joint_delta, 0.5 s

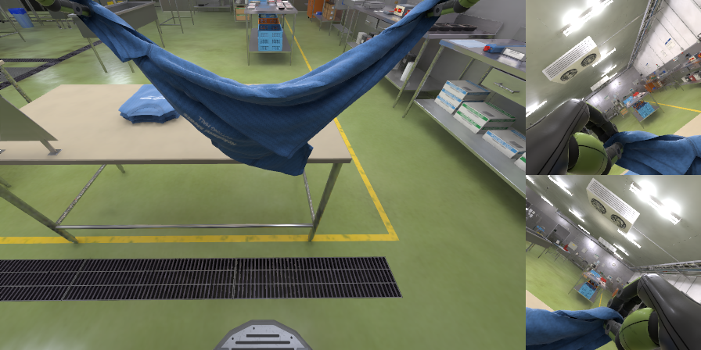R joints 118 68 -80 105 -114 50 -143, 557 -301 1284, 70 12 -70, 69 12 71, 0, tips 17 45 121, 23 59 126, 4 58 124, -13 53 122, -28 56 110. L joints 103 68 -61 103 67 -55 30, 557 317 1284, 70 -13 -71, -69 12 -71, 0, tips 17 -46 121, 20 -62 126, 5 -59 125, -12 -53 121, -27 -55 109. Torso joints 363. Base. Head 0 46. Camera 102 0 1332, 70 0 -72, 0 -100 0

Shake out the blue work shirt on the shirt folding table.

R500500500499500500500500t502521489i497482493m500493497r500500500l500500500 L500500500499500500500500t501479489i499519492m500508496r500500500l500500500 B500500500 E500497
